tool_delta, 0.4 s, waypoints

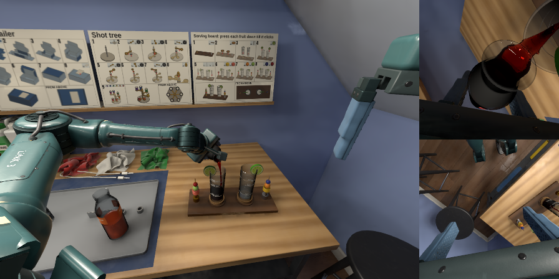R 225 105 143, 0 100 0, -90 0 44, 110. L 11 329 515, 32 63 71, -63 70 -33, 58. Base. Head 26 29. Camera 511, 0 48 88, 100 0 0

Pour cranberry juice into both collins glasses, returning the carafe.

R500500500 L500498497501498501488
